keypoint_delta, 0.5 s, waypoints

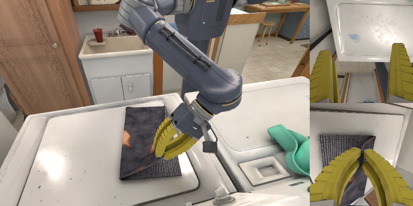R 12 409 278, -62 76 -21, -76 -64 -7, 3. L 743 211 553, 0 100 0, -94 0 -35, 110. Camera 497, -1 63 77, 100 1 0

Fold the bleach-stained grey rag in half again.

R512520500500495487507501488 L500500500
